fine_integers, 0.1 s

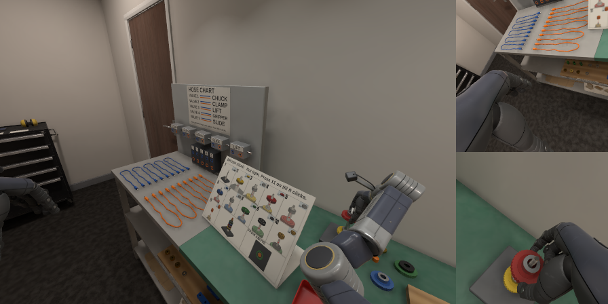R 625 -504 137, 15 20 -97, 80 -61 0, 33, tips 13 14 124, 15 79 125, 6 45 63, -10 43 56, -22 42 51. L 429 341 332, 0 0 -100, -100 0 0, 96, tips 15 12 123, 21 -106 124, 4 -106 125, -13 -107 122, -28 -104 102. Base. Camera 127 -8 594, 93 -9 -37, -9 -100 0
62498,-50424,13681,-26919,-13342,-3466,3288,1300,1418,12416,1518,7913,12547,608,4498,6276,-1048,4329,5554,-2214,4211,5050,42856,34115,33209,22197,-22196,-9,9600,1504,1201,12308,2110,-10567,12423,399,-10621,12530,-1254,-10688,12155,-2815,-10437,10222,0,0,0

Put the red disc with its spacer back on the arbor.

62509,-50400,10606,-26929,-13340,-3457,1783,1473,3802,11946,1720,5480,12059,607,4500,6267,-1024,4275,5577,-2175,4207,5047,42863,34110,33177,22197,-22194,-26,9600,1504,1201,12308,2110,-10567,12423,399,-10621,12530,-1255,-10688,12155,-2815,-10437,10222,3,3,0
